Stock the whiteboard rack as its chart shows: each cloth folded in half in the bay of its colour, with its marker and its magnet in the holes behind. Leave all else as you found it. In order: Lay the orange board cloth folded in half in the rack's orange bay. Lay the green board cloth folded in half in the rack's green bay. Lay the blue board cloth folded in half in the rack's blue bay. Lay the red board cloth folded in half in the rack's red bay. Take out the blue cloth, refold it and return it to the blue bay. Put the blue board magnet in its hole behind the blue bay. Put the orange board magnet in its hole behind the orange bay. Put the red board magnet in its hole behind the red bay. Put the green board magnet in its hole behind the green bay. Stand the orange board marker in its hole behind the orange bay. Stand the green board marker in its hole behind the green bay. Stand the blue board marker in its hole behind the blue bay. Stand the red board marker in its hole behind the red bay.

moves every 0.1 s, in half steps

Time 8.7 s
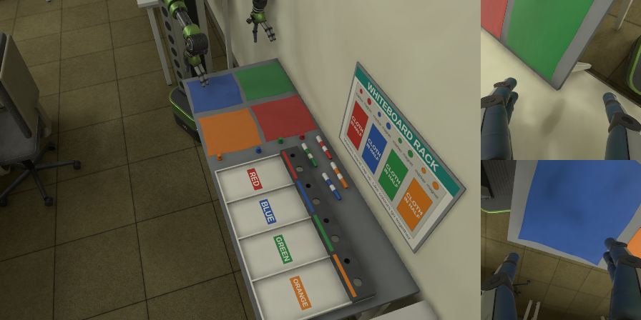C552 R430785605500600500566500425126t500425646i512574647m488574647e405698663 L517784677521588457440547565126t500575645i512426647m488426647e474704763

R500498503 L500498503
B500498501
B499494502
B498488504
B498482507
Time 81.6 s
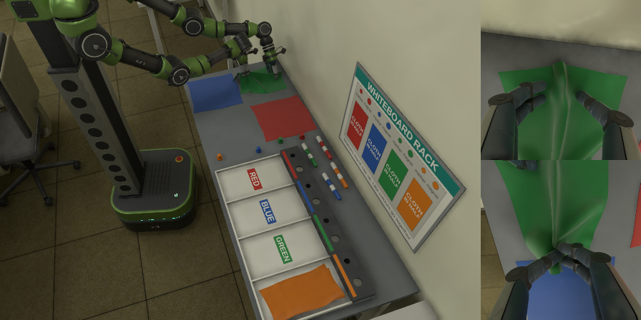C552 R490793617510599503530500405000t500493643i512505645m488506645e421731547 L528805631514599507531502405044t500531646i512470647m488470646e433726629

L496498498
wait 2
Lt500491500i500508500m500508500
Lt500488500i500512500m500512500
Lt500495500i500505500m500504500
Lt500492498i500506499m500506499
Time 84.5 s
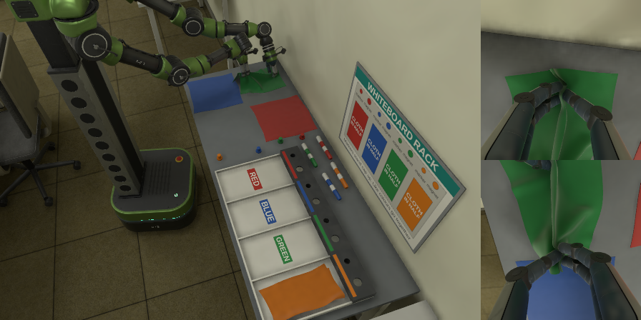C552 R490793617510599503530500405000t500493643i512505645m488506645e421731547 L528806631514599507531502405000t500509647i512494648m488494648e433726630

Lt500475486i500519490m500517490
Lt500468480i500525486m500523486
Lm500522487
hold
Li500524486
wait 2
R499496498 L497492500
R499494498 L497486500
R499490498 L499476498
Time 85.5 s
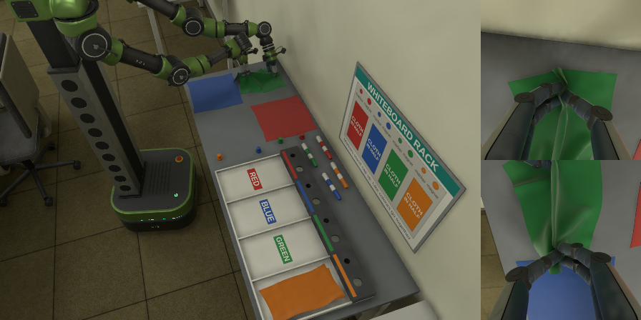C552 R490793617510599503530500405000t500493643i512505645m488506645e421731547 L528805631514599507531502405000t500507646i512496648m488496647e433726630

R496486498 L498468497
R496482498 L498458497497500500500
R493478498 L496452498
R493474498 L494446499
R493472498500498500500 L493444498
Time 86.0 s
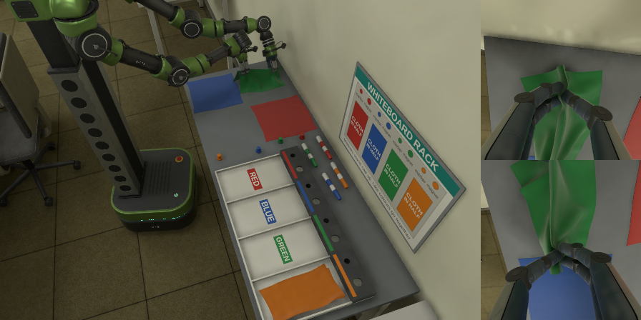C552 R490789617510599503530500405000t500493643i512505645m488506645e420731547 L528797631514599506531501405000t500507646i512496648m488496647e430728629

R492468496 L493442498498500501500
R491466494500498503500 L494442495
R488466494 L494442495498500501500
R488466494500498503500 L492444493
R484466492 L491446494500500503500
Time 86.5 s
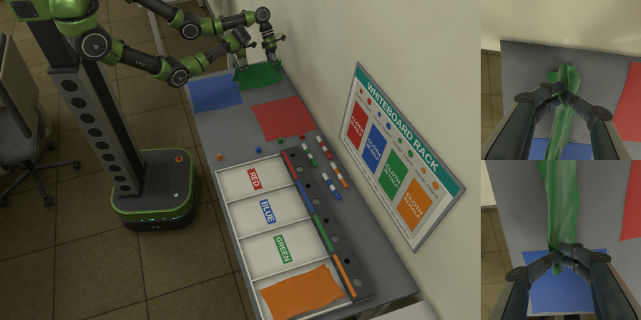C552 R488783617509600503531500405000t500493643i512505645m488506645e419732547 L527785631514599505531500405000t500507646i512496648m488496647e429730629

R479462491500498503500 L482446493498500504500
R467458485498498504500 L471442491498498507500
R456454480498496507500 L458442486498498507500
R445454476498496507500 L444446484497496510500
R440460475498496507500 L436454480497496510500
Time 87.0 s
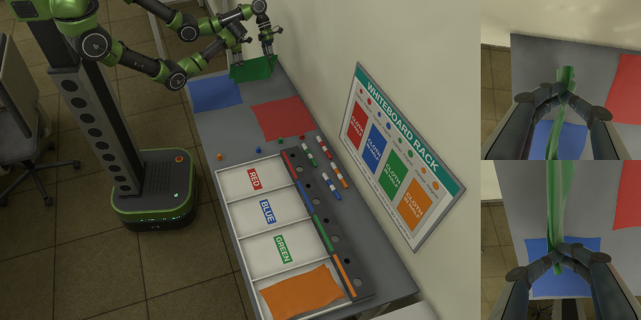C552 R482774614506600503533500406000t500493643i512505645m488506645e416735545 L521774629510599503532500405000t500507646i512496648m488496647e426733628

R441470476498494507500t500509496i500493497m500493497 L434464481497494510500
R442478478498494507500t500511495i500491496m500491497 L437472484498494507500
R444482481498494504500m500491496 L441478486498494507500
R444486481498492504500t500507497i500494497m500494498 L442484488499492506500
R443488482498492504500t500508497 L440488489499492506500
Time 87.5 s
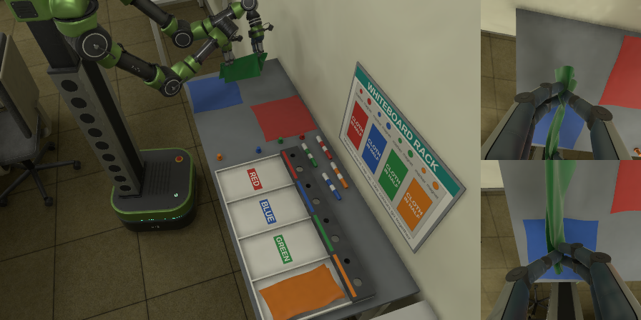C552 R470769610503600501537500407000t500493643i512505645m488506645e410740542 L508769626505600502536500407000t500507646i512496647m488496647e418740627

R443490482498492504500 L441490491498492504500
R444490481498492504500i500493497 L441492494498492504500
R445492483500492503500 L443494497498492504500
R449494485500492503500m500493497 L447496499498492504500
R455498486500492503500 L453496500500492503500
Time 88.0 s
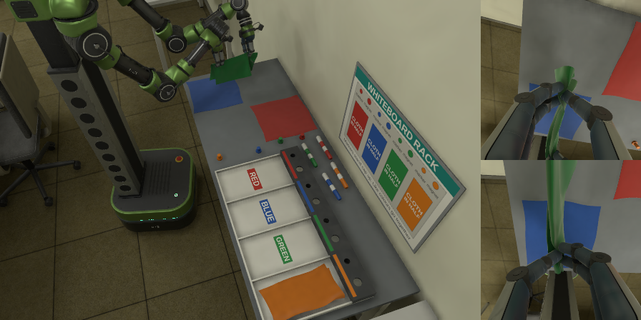C552 R459768607501600501542500409000t500493643i512505645m488506645e405745539 L496767625502600501542500409000t500507646i512496647m488496647e410745626

R462498488498492501500 L460498499500492503500
R469498491 L466498498
R475498493500496500500 L476498498
L483498497500498500500
L490500497500498500500
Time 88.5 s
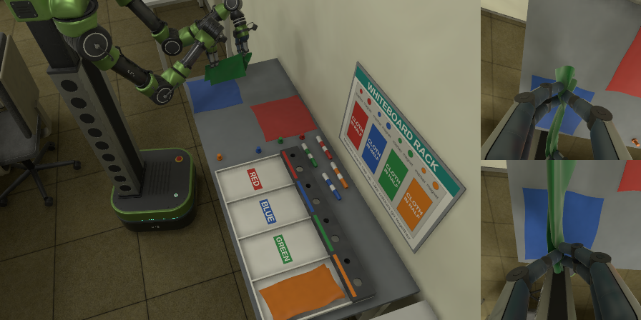C552 R453768605500600500546500411000t500493643i512505645m488506645e401747537 L490767625501600500545500411000t500507646i512496647m488496647e405748625

R495498496
L499498498
hold
hold
hold
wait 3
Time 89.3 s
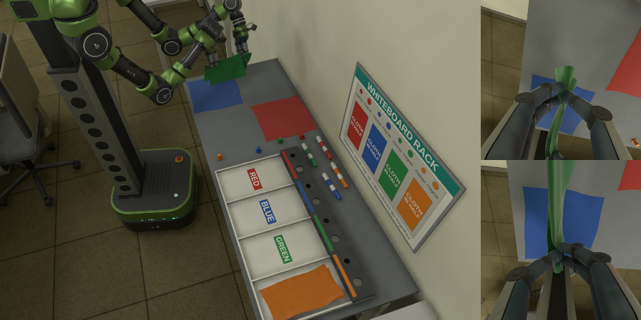C552 R452768605500600500546500411000t500493643i512505645m488506645e401747537 L490767625501600500545500411000t500507646i512496647m488496647e404748625

hold
hold
L499498498
hold
hold
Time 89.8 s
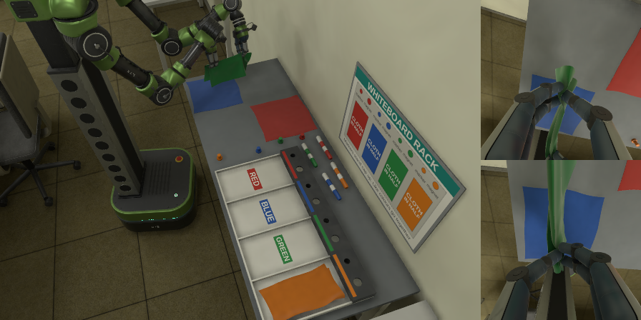C552 R452768605500600500546500411000t500493643i512505645m488506645e401747537 L490767625501600500545500411000t500507646i512496647m488496647e404748625

hold
hold
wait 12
R499498498502500496500 L499498498504500495500
R499498498504500492500 L497498500506500488500
R496500498506500488500 L496498498510500480500
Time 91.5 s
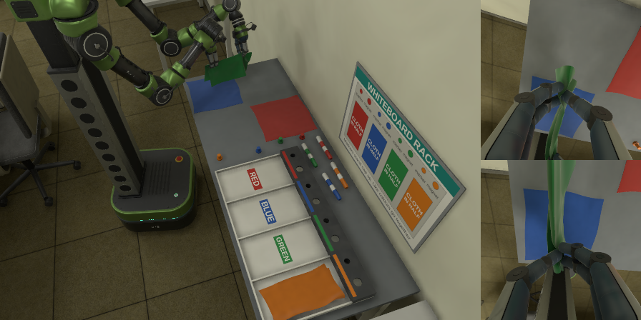C552 R453768605503600502546500411000t500493643i512505645m488506645e400747537 L490767625505600502545500411000t500507646i512496647m488496647e403749625

R495500496508498484500 L495498496513500473500
R495498496509498481500 L495500496515500469500
R496498495510500480500 L496500498516500468500
R496498495510500480500 L496500498518500467500
R498500497510500480500 L498502497516498468500
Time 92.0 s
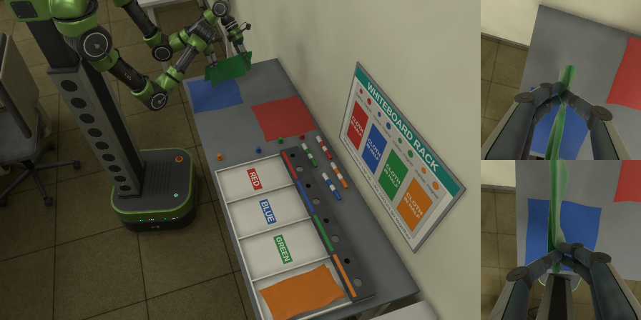C552 R452768605516598508546500411000t500493643i512505645m488506645e395750533 L490768625526596513545500411000t500507646i512496647m488496647e393753622

R498500497508500484500 L498502497514498472500
R498500497508500487500 L498500497512500479500
L497500500508500487500
hold
hold
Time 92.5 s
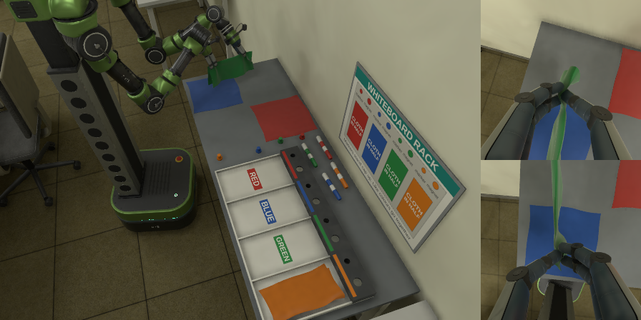C552 R453768605523597512546501411000t500493643i512505645m488506645e392752530 L490768625537591519546500411000t500507646i512496647m488496647e385756620

L499498498
hold
hold
hold
hold
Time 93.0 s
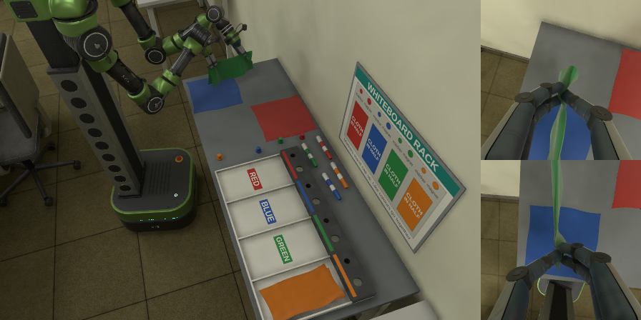C552 R453768605523597512546501411000t500493643i512505645m488506645e391752530 L490768625537591519546500411000t500506646i512496647m488496647e385756620

hold
hold
hold
hold
hold
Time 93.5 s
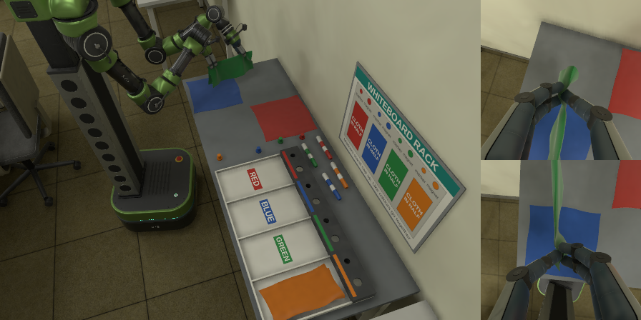C552 R453768605523597512546501411000t500493643i512505645m488506645e391752530 L490768625537591519546500411000t500506646i512496647m488496647e385756620

hold
hold
hold
B501496499
B502490499
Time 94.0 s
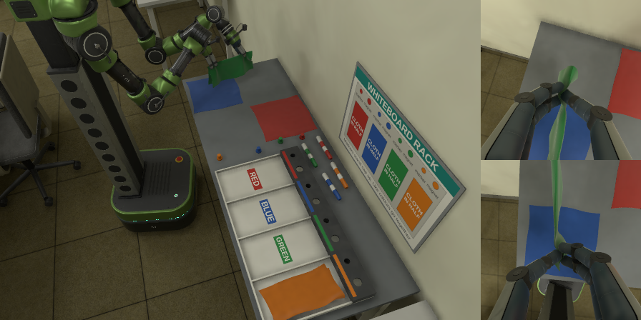C552 R453768604523597512546500411000t500493643i512505645m488506645e392752529 L490768625537591519546500411000t500506646i512496647m488496647e385756620

B504484498
B506478496
B508472495
B509466495
B510461494
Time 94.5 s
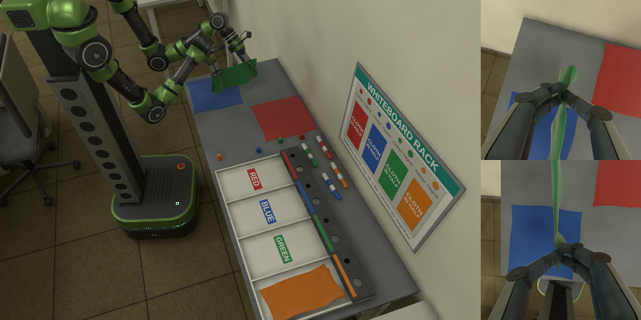C552 R458768587523597512545501411000t500493643i512505645m488506645e395752515 L496768607537591519544500410000t500506646i512496647m488496647e390756606

B511456493
B512451492
B513446492
R498498497 B514442491
B515439490
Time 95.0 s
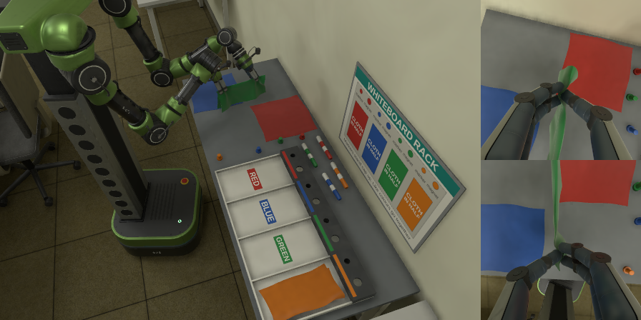C552 R467768555523597511542501409000t500493643i512505645m488506645e401752487 L505768574538591517541500409000t500506646i512496647m488496647e399756577

B516436490
B517434490
B517432490
B517431489
B518430489
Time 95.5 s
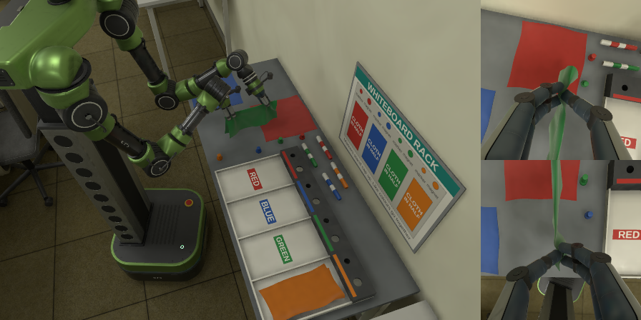C552 R477768514524597510538501408000t500493643i512505645m488506645e409752449 L516768531539591516538500407000t500506646i512496647m488496647e410756539

B518429489
B518430489
B517431489
B517432489
B516434490
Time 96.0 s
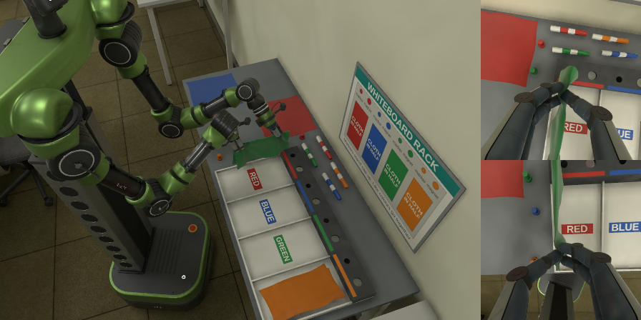C552 R486768470524597509534501406000t500493643i512505645m488506645e415752408 L525768486539591514534500406000t500506646i512496647m488496647e419756499

B516438490
B515441491
B514444491
B513448492
B512453492
